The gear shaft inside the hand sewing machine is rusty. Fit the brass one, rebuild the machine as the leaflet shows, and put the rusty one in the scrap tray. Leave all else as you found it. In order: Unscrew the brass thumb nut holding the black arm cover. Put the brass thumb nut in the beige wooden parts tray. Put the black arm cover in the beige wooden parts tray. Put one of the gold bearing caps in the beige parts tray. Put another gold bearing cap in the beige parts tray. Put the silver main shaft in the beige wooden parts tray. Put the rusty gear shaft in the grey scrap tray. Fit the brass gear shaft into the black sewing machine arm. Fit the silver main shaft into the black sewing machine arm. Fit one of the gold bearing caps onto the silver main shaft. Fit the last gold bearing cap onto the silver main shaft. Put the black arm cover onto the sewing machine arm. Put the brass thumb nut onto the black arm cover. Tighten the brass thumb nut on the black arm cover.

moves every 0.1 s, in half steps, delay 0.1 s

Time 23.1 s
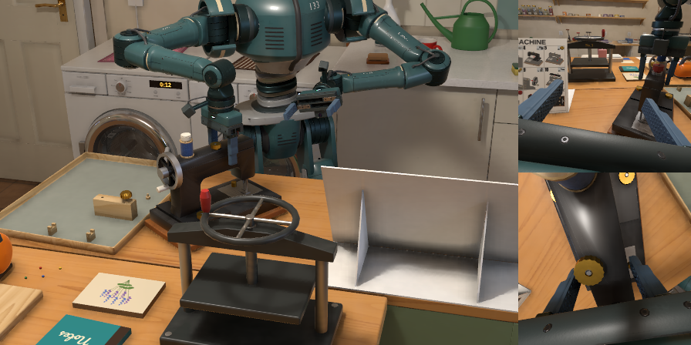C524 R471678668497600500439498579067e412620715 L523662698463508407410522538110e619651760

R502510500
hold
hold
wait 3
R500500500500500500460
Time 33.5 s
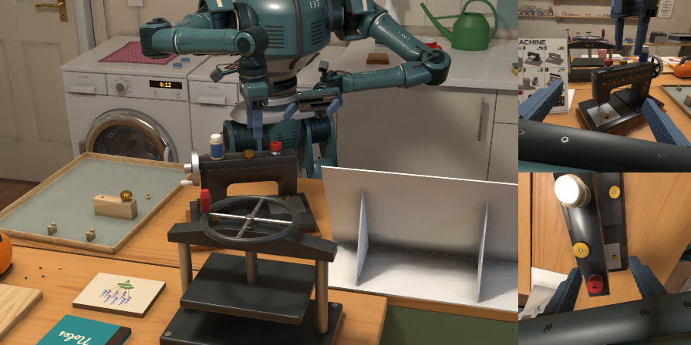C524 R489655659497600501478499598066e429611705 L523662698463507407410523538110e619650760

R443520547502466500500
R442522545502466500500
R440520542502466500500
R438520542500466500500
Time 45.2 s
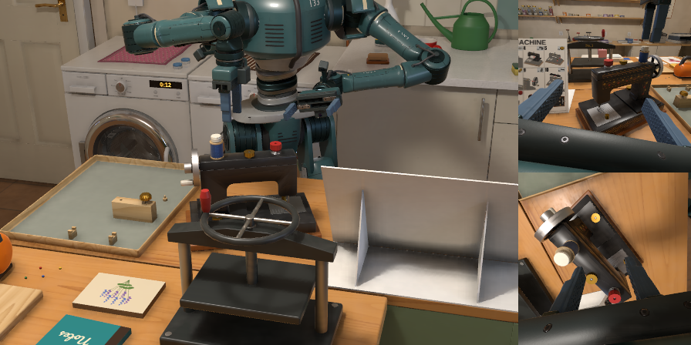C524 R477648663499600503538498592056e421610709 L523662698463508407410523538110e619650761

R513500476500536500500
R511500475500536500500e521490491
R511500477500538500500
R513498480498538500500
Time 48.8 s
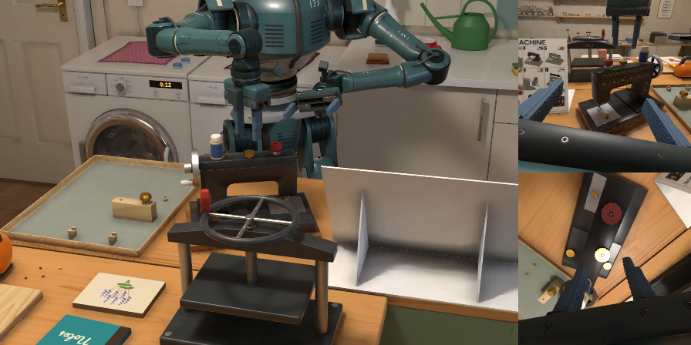C524 R488655649503600500562498422050e436610702 L523662698463507407410523538110e619650761

R500508502500538500497
R500508502502538500500
R500510502502538500500
R502510502500538500500
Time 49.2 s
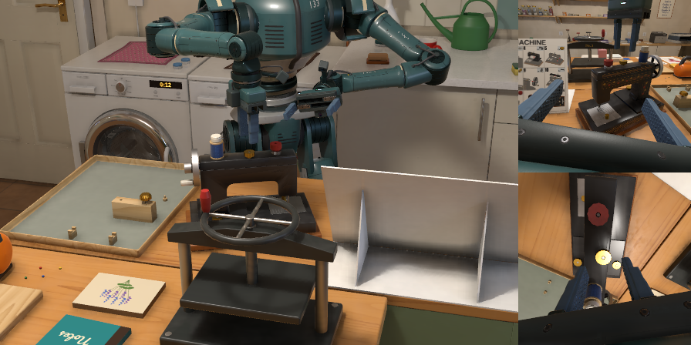C524 R488656649503600499537498407047e435610702 L523662698463507407410523538110e619650760

R500508502500538500500
R498508502500538500500
R498508502500538500500
R500506502500538500503
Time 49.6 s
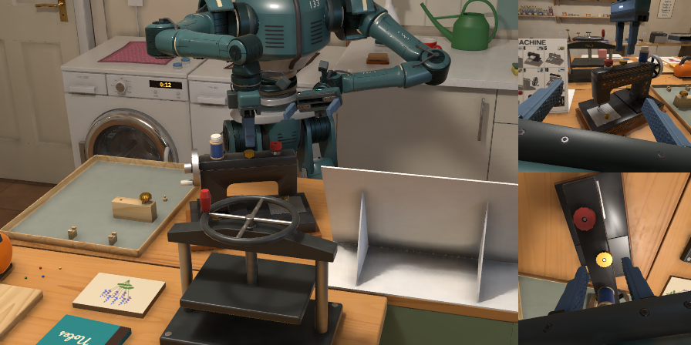C524 R488658650503600498509498400047e435611702 L523662698463507407410523538110e619650760

R500506502500536500500
R500506502500532500495
R500506500500528500494
R500506500500522500500
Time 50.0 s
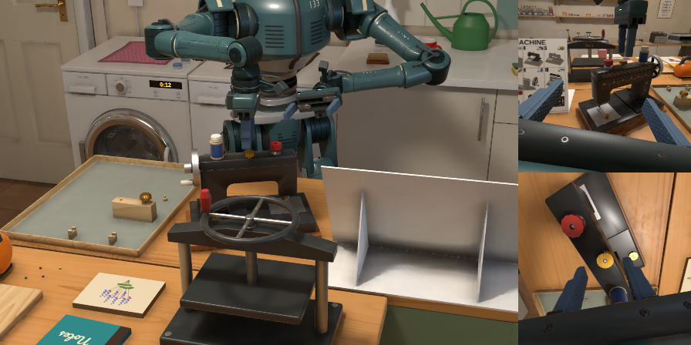C524 R488660650502600498483498402047e434612703 L523662698463507407410523538110e619650760

R500504500500516500500
R500502500
hold
hold
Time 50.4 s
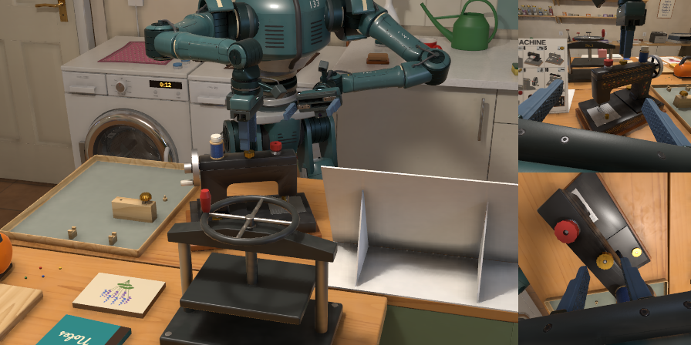C524 R488661650502600498470498404044e434612703 L523662698463507407410523538110e619650760

R502504498500500500503
R502508498500500500496
R502512498
R500514498500500500491
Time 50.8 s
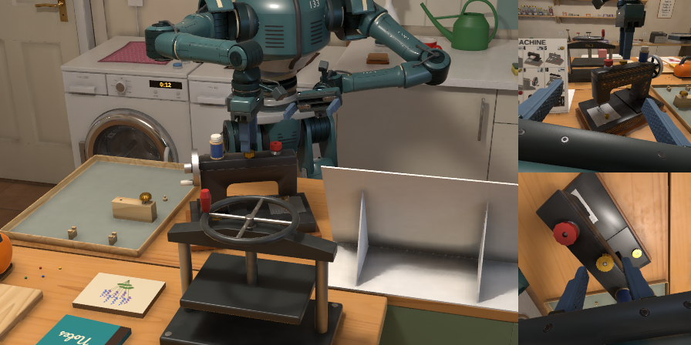C524 R488662650502600498471498404043e435612702 L523662698463507407410523538110e619650760

R500516500
R500516502
R500516502
R500512500
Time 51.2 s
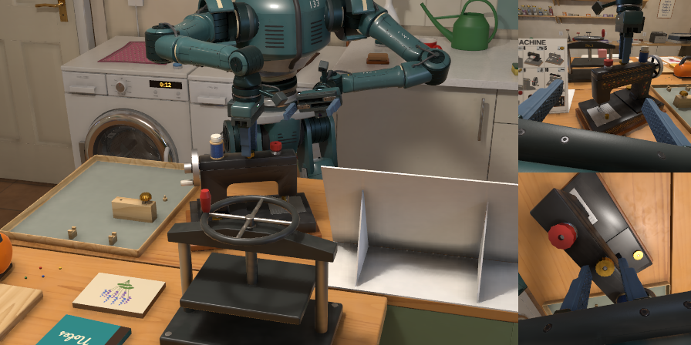C524 R488665650502600498470498404038e435614702 L523662698463507407410523538110e619650760

R500508500
R500506498500500500503
hold
R500500500500500500495
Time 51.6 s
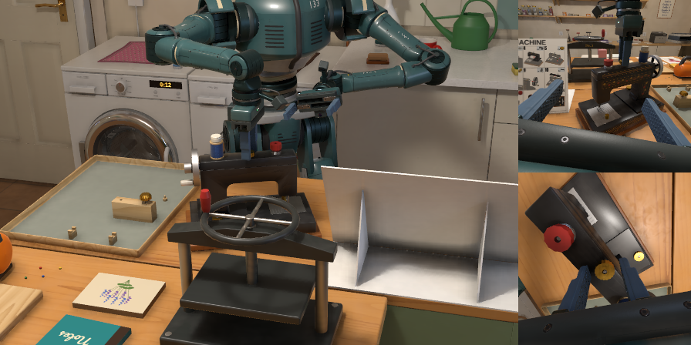C524 R488667649502600498470498404041e435615702 L523662698463507407410523538110e619650760

hold
hold
R500500500
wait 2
R500500500500500500464
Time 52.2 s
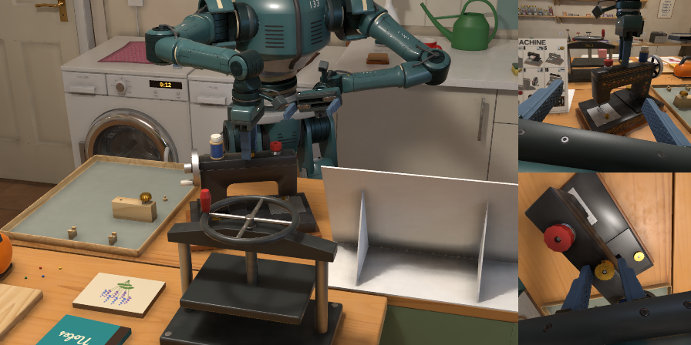C524 R488667650502600498470498404036e435615702 L523662698463507407410523538110e619650760

hold
hold
hold
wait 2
R500500500500488500500
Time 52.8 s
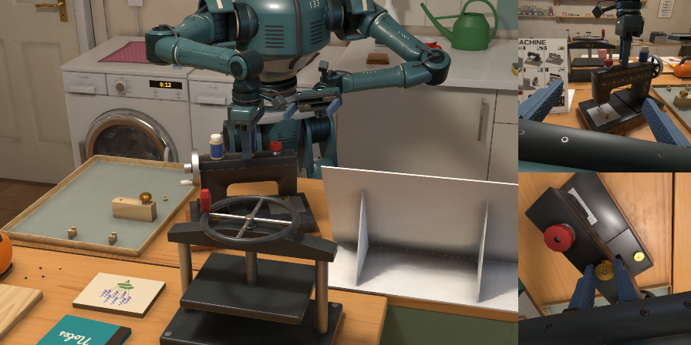C524 R488667650502600498470498404025e435615702 L523662698463507407410523538110e619650760

R500500500500474500500
R500500500500454500500
R500500500500438500500
R500500500500420500500
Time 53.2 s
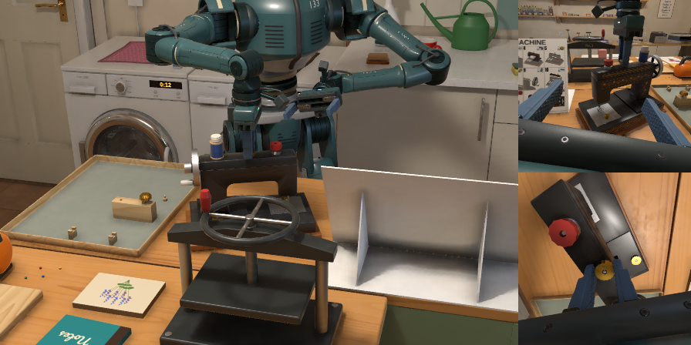C524 R488667650502600498489498401025e435615702 L523662698463507407410523538110e619650760

R500500498500410500500
R500500498500404500500e500494500
R500500500500402500500
R500500500500402500500
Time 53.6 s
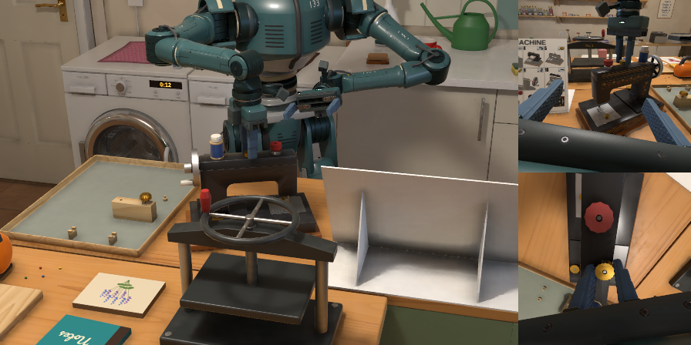C524 R488667650503600500550498414025e435615702 L523662698463507407410523538110e619650761

R500500500500404500500
R502500500500404500500
R502502500500402500500
R502502498500402500500
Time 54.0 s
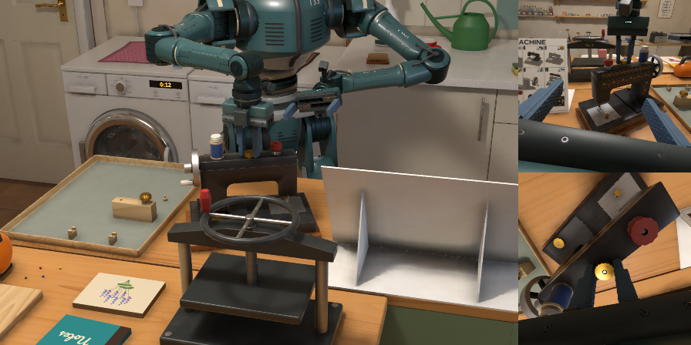C524 R487667650502600502595498468025e434615702 L523662698463508407410523538110e618650761

R502500498500402500500
R502502500500402500500
R502502500500404500500
R502502500500404500500
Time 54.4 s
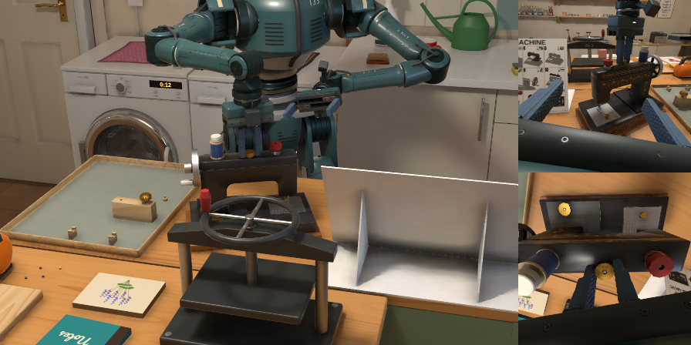C524 R487667649501600503592498539025e434615702 L523662698463508407410523538110e618650761

R502500500500404500500
R502500500500414500500
R502500500500430500500
R502500500500458500500
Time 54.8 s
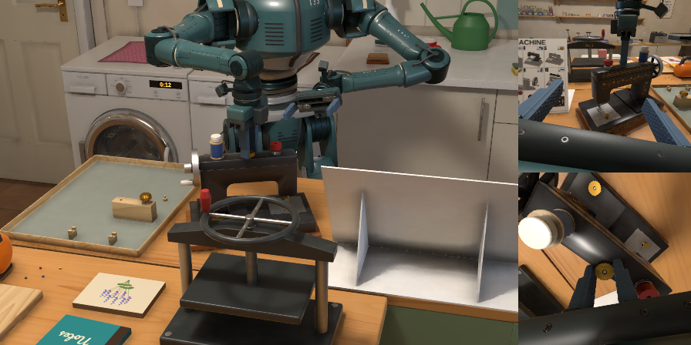C524 R487667649499600503546498589025e434616702 L523662698463508407410523538110e618650761

hold
hold
hold
R502500500500488500500
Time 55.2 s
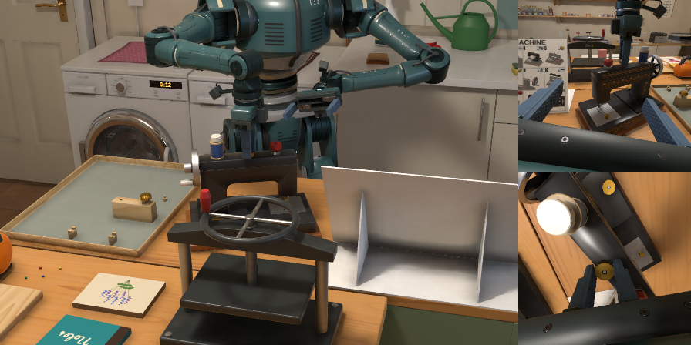C524 R487667649498600502529498596025e434616702 L523662698463507407410523538110e618649761

R502498500500474500500
R502498500500456500500
R502498500500438500500
R502498500500420500500
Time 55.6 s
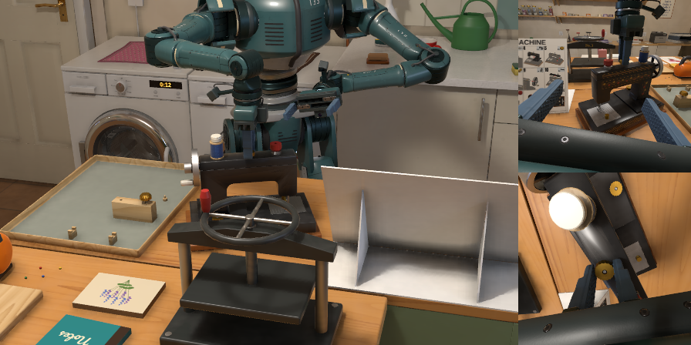C524 R487667649498600502511498599025e434616702 L523662698463508407410523538110e618650761

R502498500500408500500
R502498500500402500500
R502498500500402500500
R500498500500402500500
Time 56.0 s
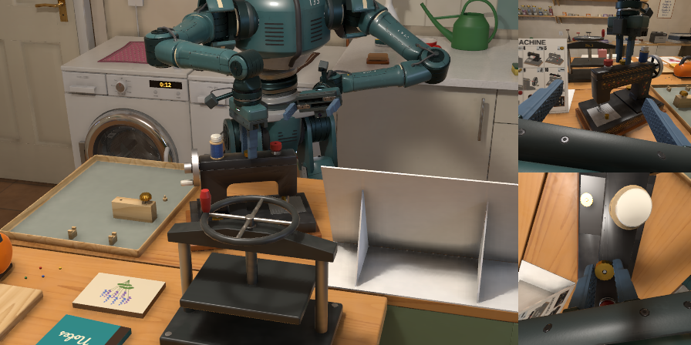C524 R487667648497600500449498586025e434616702 L523662698463508407410523538110e618649761

R500496500500400500500
R500496500500400500500
R500494500500402500500
R500494500500402500500
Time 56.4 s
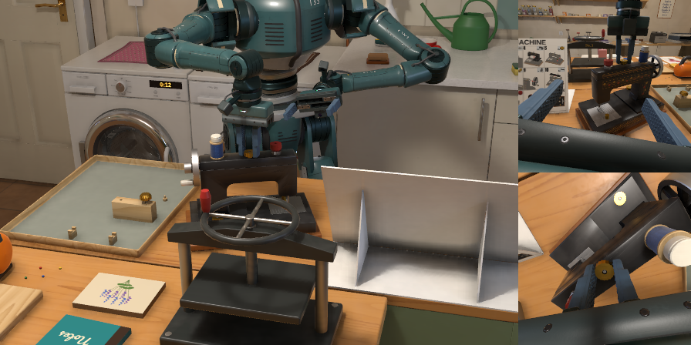C524 R488667648498600498405498530025e434617702 L523662698463508407410523538110e618650761

R502494500500404500500
R502494500500414500500
R500494500500430500500
R500494500500458500500
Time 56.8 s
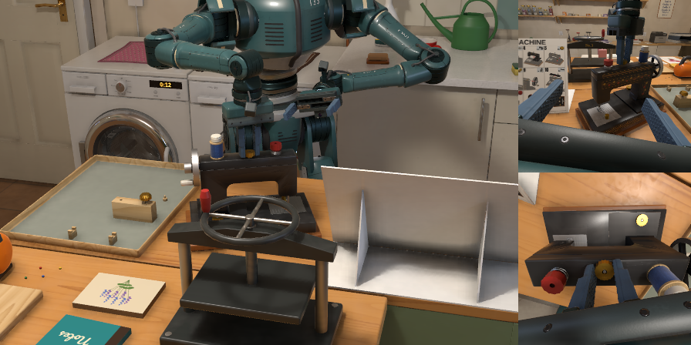C524 R488667649499600497407498462025e434617702 L523662698463508407410523538110e618649761

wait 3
R500498500500500500514
R500500500500500500512
hold
R500500500500502500500
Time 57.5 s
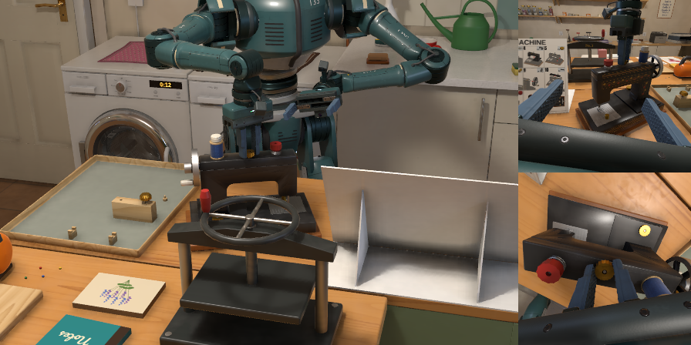C524 R488667649500600497416498446025e434617702 L523662698463507407410523538110e618649761

R500500500500514500500e500492500
R500502500500528500500
R502502500500548500500
R500502500500566500500
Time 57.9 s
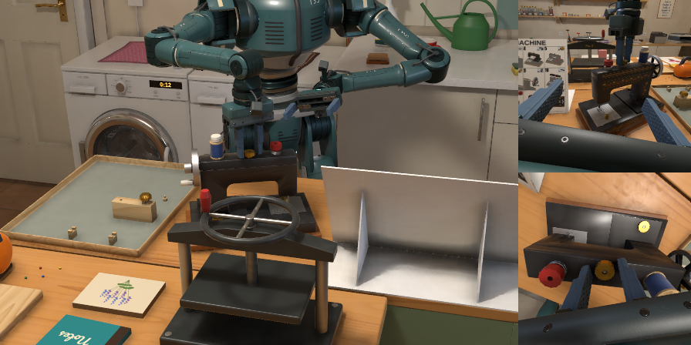C524 R488667649499600497409498458037e434616702 L523662698463507407410523538110e618649761

R500500500500584500500
R500500500500596500500
R500500500500602500500
R500500500500604500500
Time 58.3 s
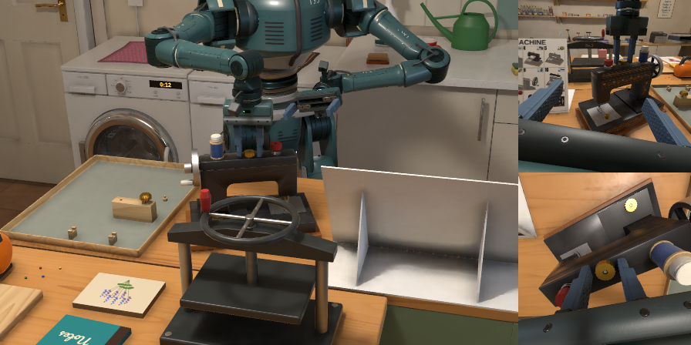C524 R488667648498600498402498521037e435616702 L523662698463507407410523538110e618649761

R500500500500604500500
R500500500500604500500
R500500500500604500500
R500500502500606500500e498494502
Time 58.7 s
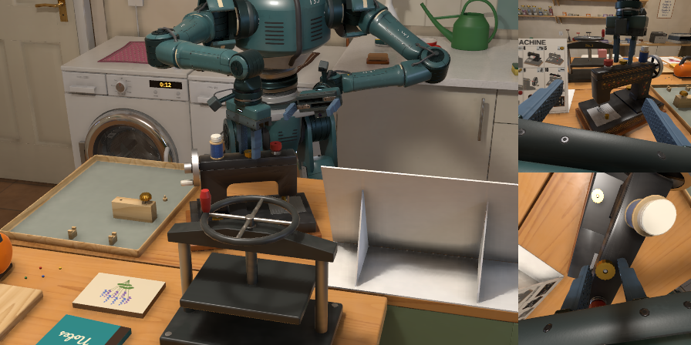C524 R488667648497600500445498584037e435617702 L523662698463507407410523538110e618649761

R500500502500604500500
R500500500500604500500
R500502500500604500500
R500500500500604500500
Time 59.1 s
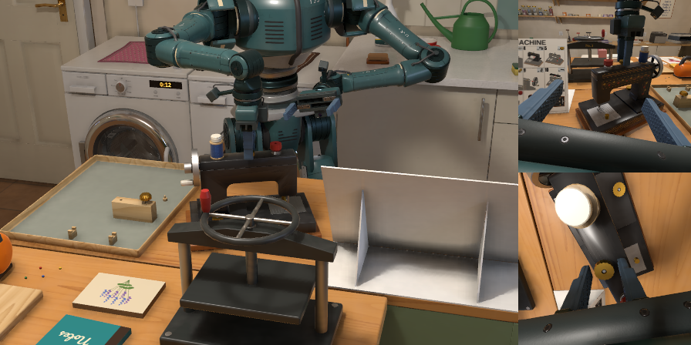C524 R487667649498600503519498598037e435616702 L523662698463507407410523538110e618649761

R500498500500604500500
R500500500500604500500
R500500500500604500500
R500500500500604500500e498494500
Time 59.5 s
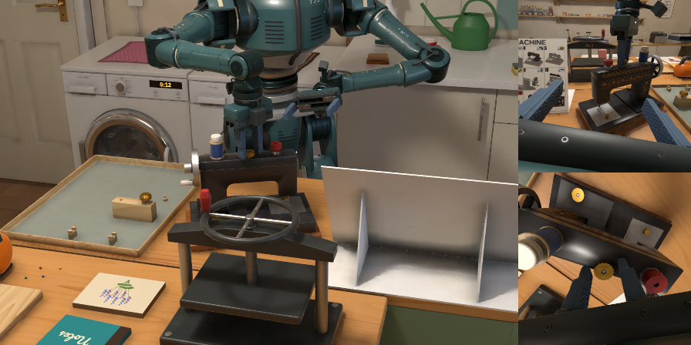C524 R487667649500600504582498557037e435617702 L523662698463507407410523538110e618649761

R500500500500604500500 Le502504498
R500500500500604500500e500496500
R500500500500604500500
R500498500500604500500
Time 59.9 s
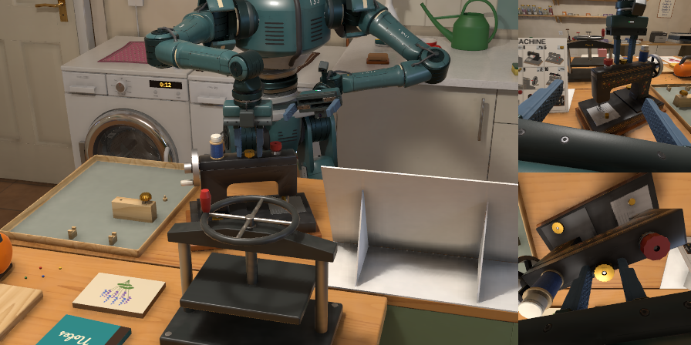C524 R487667650503600502599498483037e434616702 L523662698463508407410523538110e618649761

R498502500500604500500
R500500498500604500500
R500500500500604500500
R500500502500604500500
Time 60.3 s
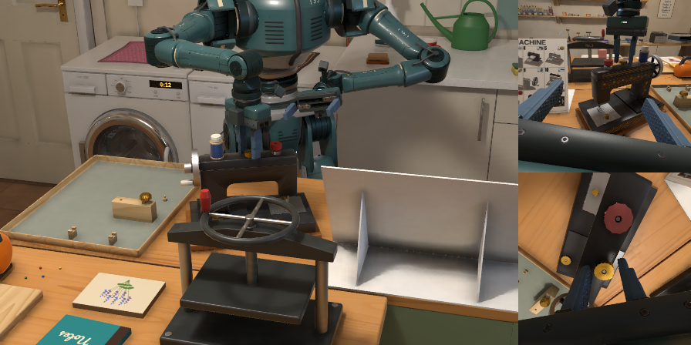C524 R488667650504600500558498419037e434616702 L523662698463507407410523538110e618649761

R500498500500604500500
R500498498500602500500
R502500500502590500500
R502502500502576500500
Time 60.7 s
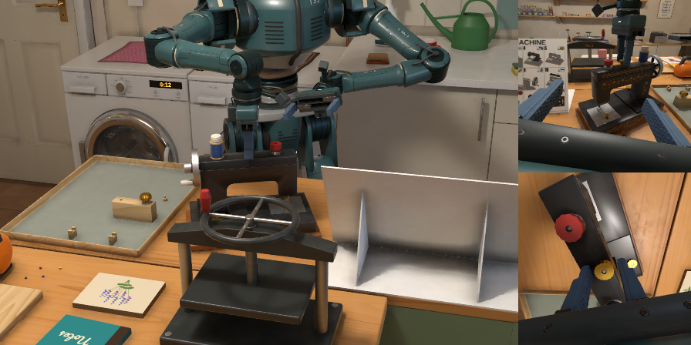C524 R488667649502600497487498401037e434616702 L523662698463507407410523538110e618649761

R500500500500544500500e500492500
Le502502498
R500500500500502500500
hold
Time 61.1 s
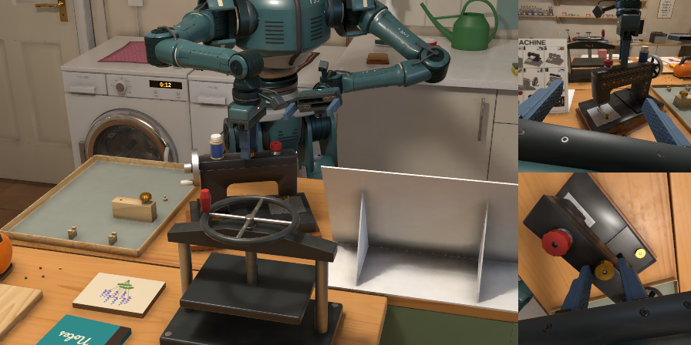C524 R488667650502600497461498408037e435616702 L523662698463508407410523538110e618649761

R502496500500500500463
hold
R498500500
hold
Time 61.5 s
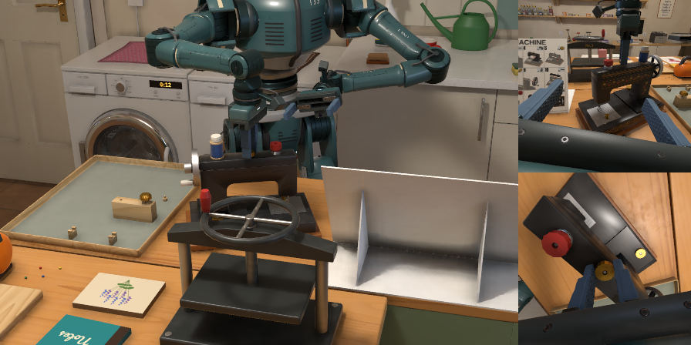C524 R489667649501600497461498408025e435616702 L523662698463508407410523538110e618649761

hold
hold
R500502500500486500500e500492500
R500502500500472500500
R500500500500452500500
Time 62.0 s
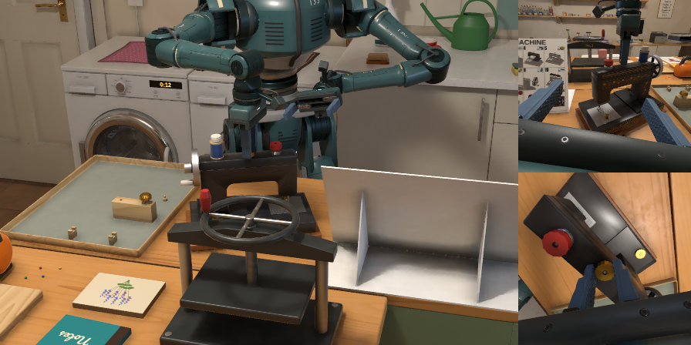C524 R489667649502600497464498407025e435616702 L523662698463507407410523538110e618649761

R500500500500434500500
R500500500500416500500
R500500500500402500500
R500500498500396500500
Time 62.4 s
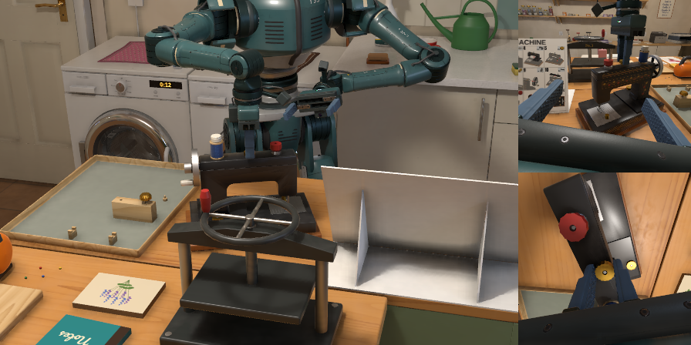C524 R488667650503600498510498401025e435616702 L523662698463507407410523538110e618649761

R500500498500396500500
R500500498500396500500
R500498498500396500500
R500498498500396500500
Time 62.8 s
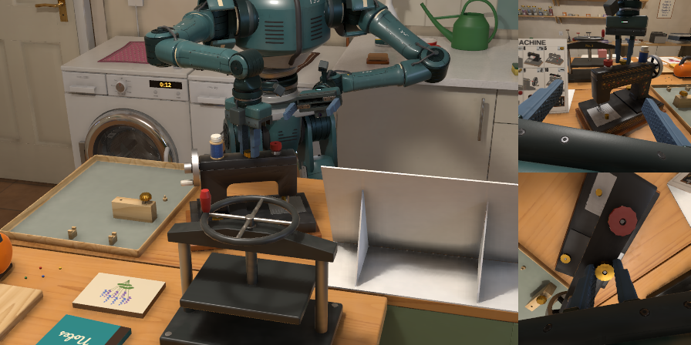C524 R488667650503600501577498436025e434616702 L523662698463507407410523538110e618649761

R500498498500396500500
R501498496500398500500
R501498496500396500500
R501498496498394500500
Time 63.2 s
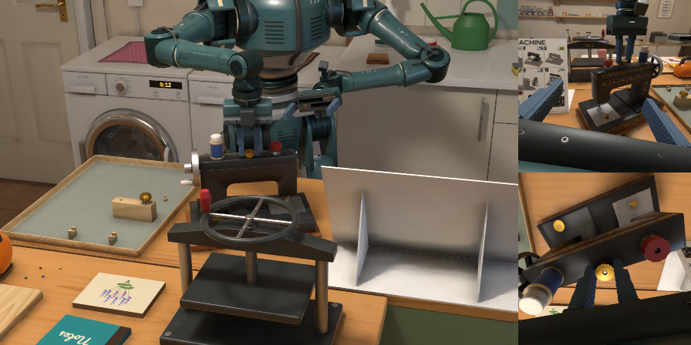C524 R487667650502600503600498507025e435616702 L523662698463507407410523538110e618649761

R503498496498396500500
R503498496498396500500
R503498496498396498500
R502498498500396498500
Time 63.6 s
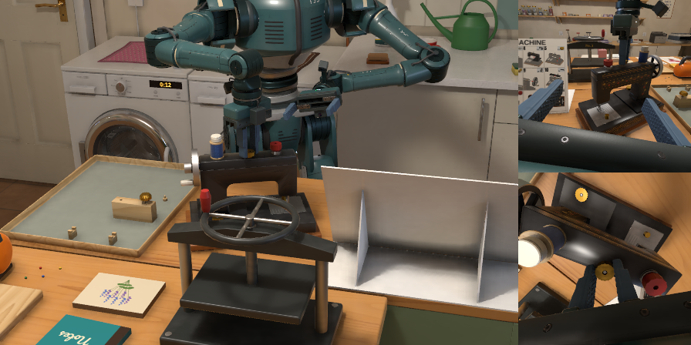C524 R487667649499600503566498575025e435616702 L523662698463507407410523538110e618649761

R504498499500396500500
R504498499500396500500
R504496499500396498500
R504498499500396498500
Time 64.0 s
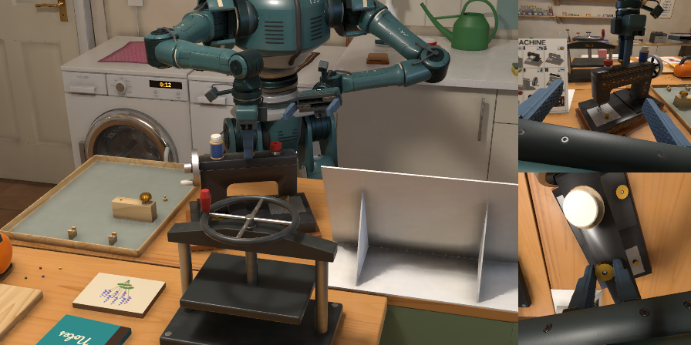C524 R487666649497600502505498600025e435616702 L523662698463508407410523538110e618649761

R504498501500394498500
R504498501500394500500
R504498501500396500500
R504498501500396500500
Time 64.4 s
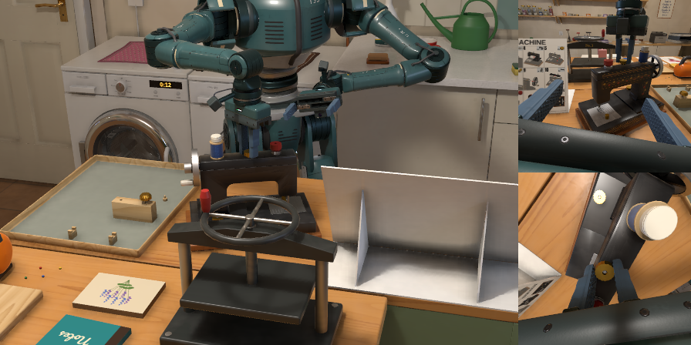C524 R487666648497600499426498568025e435617702 L523662698463508407410523538110e618649761

R504498501500396500500e502492500
R502498502500396500500 Le502504498
R502498502500396500500e500496500
R500496502502408500500
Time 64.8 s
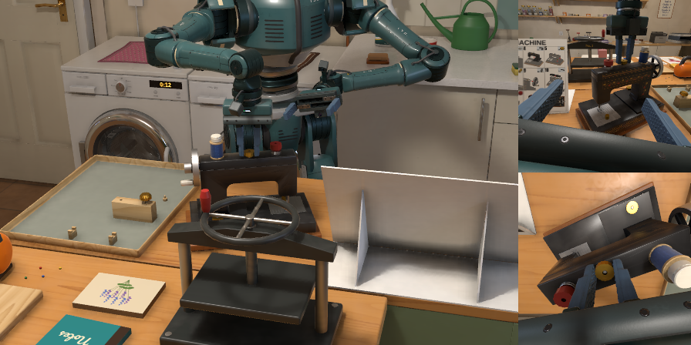C524 R488666648498600497400498497025e434616702 L523662698463507407410523538110e618649761

R500496502502426500500
R500496502500456500500
hold
hold
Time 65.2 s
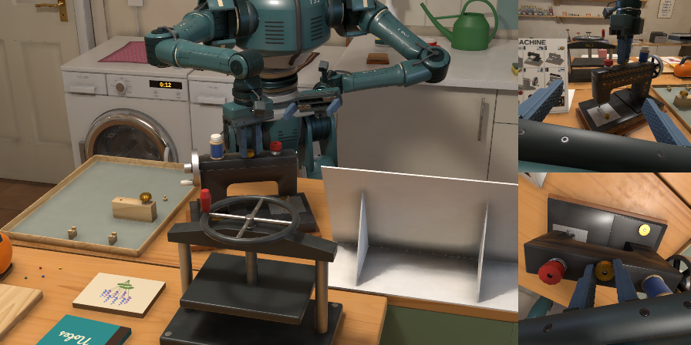C524 R489666649500600497416498447025e434616702 L523662698463508407410523538110e618649761

hold
R500494502
R500492502
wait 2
R500498502500500500514
R500502502500500500512
R498504500
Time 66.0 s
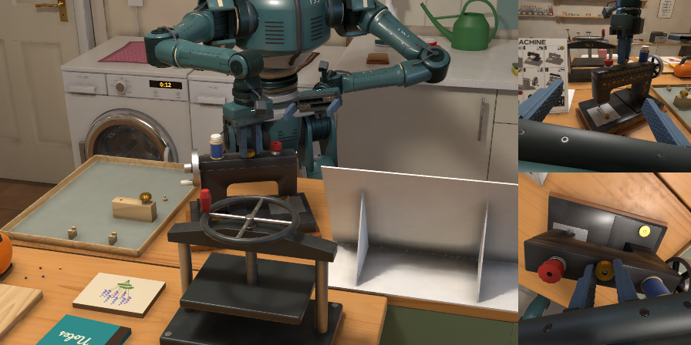C524 R489666649500600497416498445027e434616702 L523662698463508407410523538110e618649761

R498504498500504500500
R500502500500514500500
R500500502500528500500
R500500500500548500500
